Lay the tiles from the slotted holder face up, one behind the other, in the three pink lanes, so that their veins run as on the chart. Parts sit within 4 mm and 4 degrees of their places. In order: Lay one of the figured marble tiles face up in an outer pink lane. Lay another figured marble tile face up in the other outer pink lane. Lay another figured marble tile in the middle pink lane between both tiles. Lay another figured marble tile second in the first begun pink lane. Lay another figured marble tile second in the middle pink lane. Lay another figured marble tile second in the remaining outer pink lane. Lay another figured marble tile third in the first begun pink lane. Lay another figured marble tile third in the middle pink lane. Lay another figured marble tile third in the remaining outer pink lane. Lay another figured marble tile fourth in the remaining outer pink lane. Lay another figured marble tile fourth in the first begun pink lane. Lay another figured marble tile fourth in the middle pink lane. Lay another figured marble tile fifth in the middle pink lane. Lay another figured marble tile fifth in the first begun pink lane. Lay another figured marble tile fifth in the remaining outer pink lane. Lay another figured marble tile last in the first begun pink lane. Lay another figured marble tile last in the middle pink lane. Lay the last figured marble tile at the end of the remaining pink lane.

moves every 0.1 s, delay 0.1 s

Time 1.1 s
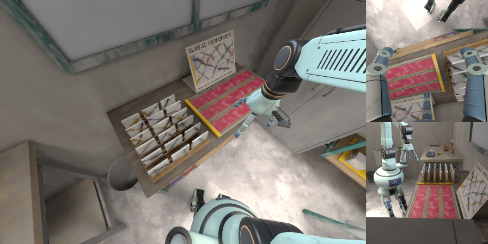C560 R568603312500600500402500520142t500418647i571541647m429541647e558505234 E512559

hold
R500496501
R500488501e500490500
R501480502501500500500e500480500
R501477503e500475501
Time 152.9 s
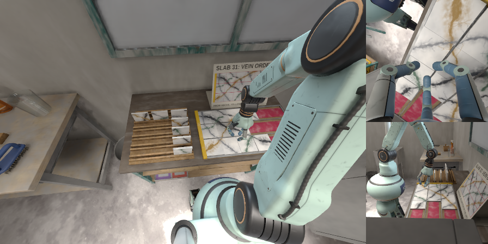C558 R566650320504597477489523597037t500472646i522513646m478513646e559516288 E494557

R435488485507500502500
R436487486507501502500
R436487485506501502500
R435487484506500502500
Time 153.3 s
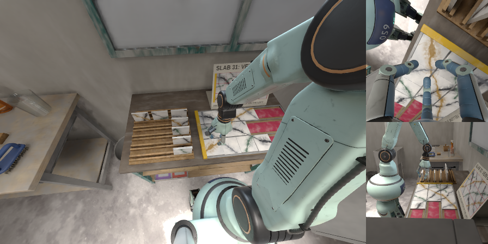C558 R542645315503599487490514599041t500471646i525514646m475514646e549510275 E494557

R435488485506500502500
R437490485506500503500
R445492488505500503500
R455495491504500502500
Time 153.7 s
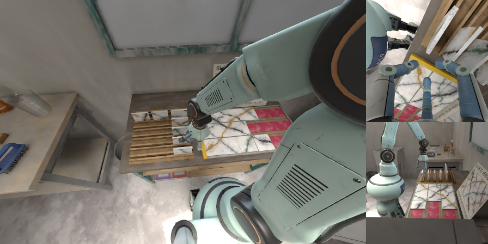C558 R515640308502600496489504599041t500471646i525514646m475514646e543508267 E494557

R470499494503500502500
R483501497
R493501499
hold
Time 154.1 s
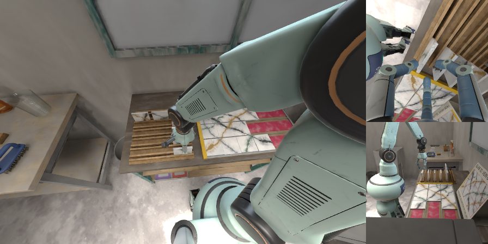C558 R503640305500600500489500599041t500471646i525514646m475514646e540509266 E494557

hold
hold
R500507499
R500515498
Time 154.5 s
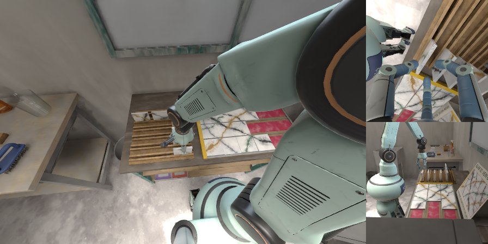C558 R503641305500600500489500599041t500471646i525514646m475514646e539509267 E494557

R499523498
R499526498t500505500i495498500m504497500
R500521499501500500500t500511500i490495500m510494500
R500512499t500511500i490495500
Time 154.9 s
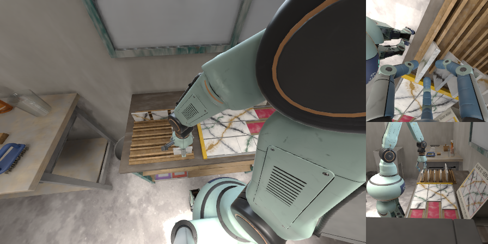C558 R503651304500600500489500599033t500476646i521512646m479512647e533512274 E494557

R500505499t500512500i490494500m510494500
Rt500502499i497498499m503498499
Rt500510495i488492493m513493493
Rt500517490i479487485m522487485
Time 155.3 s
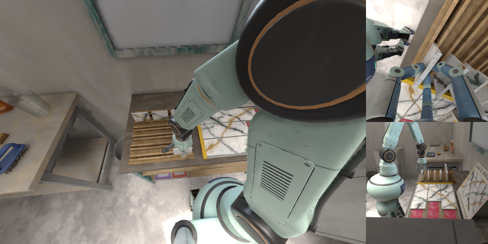C558 R503652304500600500489500599014t500484646i512508645m488508645e532513275 E494557

Rt500523487i474485481m526484481
R500496500t500523486i482486486m517486486
R500490500t500524486i481486485m519486485
R500479500t500522487m519486484
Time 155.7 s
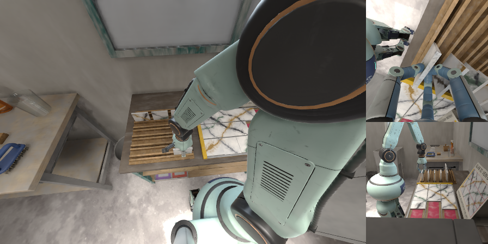C558 R503651304500600500489500599004t500486645i506506642m495506642e534512273 E494557

R500468500i481486484
R501458501500501500500
R505453503499502500500
R515458506499506501500
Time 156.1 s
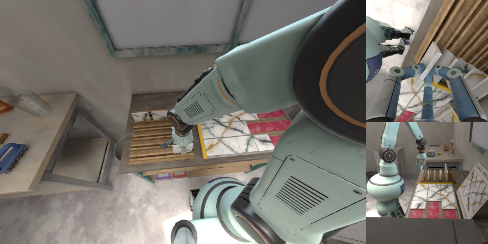C558 R504633305500600500490500600004t500486645i505506642m495506642e544507261 E494557

R527468510499510501500
R540486515499515502500
R550498519499520503500
R556505520499522503500
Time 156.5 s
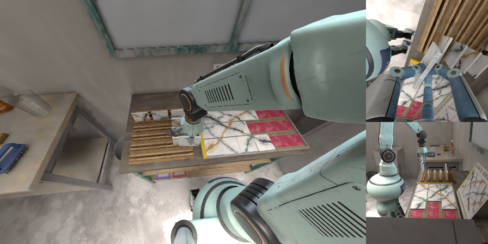C558 R520626311495600499513501599004t500486645i505506642m495506642e553505254 E494557

R557508520499523502500
R559509520498523502500
R560509521498523502500
R561509522497524502500
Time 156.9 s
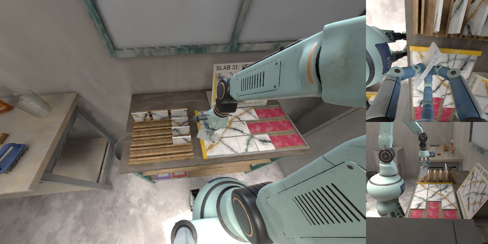C558 R545629320489599499545506589004t500486645i505506642m495506642e555506259 E494557

R561508523497523502500
R560507523497523502500
R559507522497523502500
R561508522496523502500
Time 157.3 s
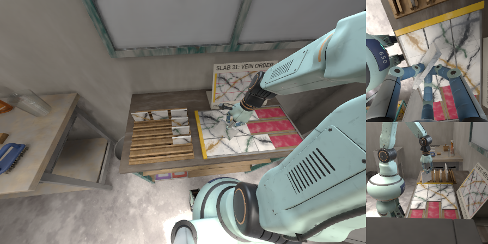C558 R571632330484599498572513568004t500486645i505506642m495506642e562509272 E494557

R563509523496523502500
R561509523495523502500
R559509522495523502500
R556510521495522502500
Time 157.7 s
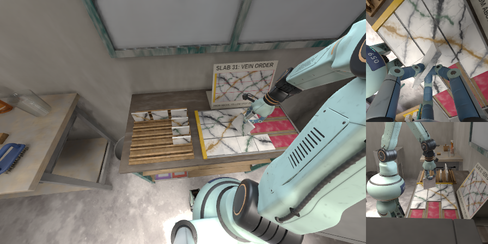C558 R594635339479598497588520542004t500486645i505506642m495506642e576517286 E494557

R551512519495521502500
R541515515496517501500
R530516511497512501500
R517514506
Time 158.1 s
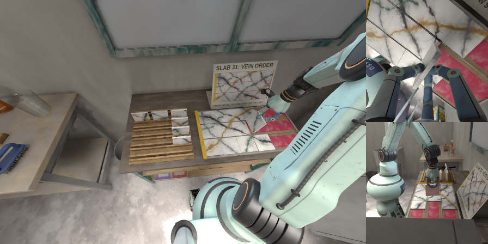C558 R614641346475597497596525515004t500486645i505506642m495506642e589528295 E494557

R506510503500502500500
R501505501
hold
hold
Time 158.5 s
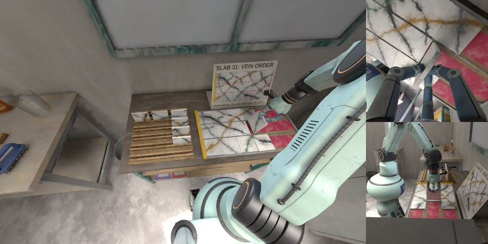C558 R617645348474597497596526511004t500486645i505506642m495506642e591530296 E494557

hold
R501505502496501501500
R502510504493502502500
R501512504494501502500
